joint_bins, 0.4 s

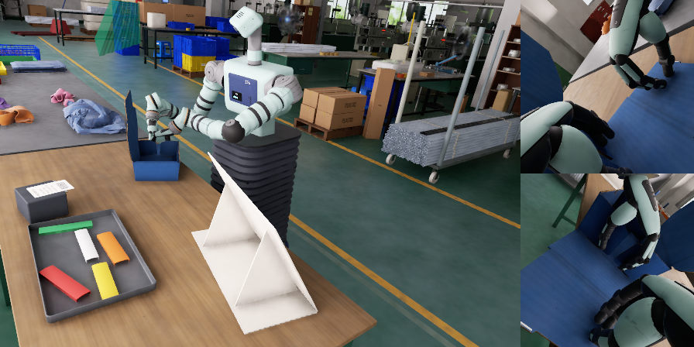R joints 8 23 12 120 88 -113 0, 397 -273 815, 0 -1 -100, 66 75 0, 6, tips 13 30 104, 18 48 105, 3 50 105. L joints 71 12 -76 92 44 -76 83, 434 -164 829, 12 -7 -99, -75 65 -14, 38, tips 13 -15 104, 18 -65 106, 4 -66 106. Torso joints 230. Base. Camera 1300 1231 1462, -68 -61 -40, -70 71 10

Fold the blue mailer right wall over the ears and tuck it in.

128 128 128 128 128 128 128 47 128 127 128 128 130 129 128 128 128 118 137 132 129 122 132 137 126 127 129 128 128 128 128 128 128 127 128 128 128 128
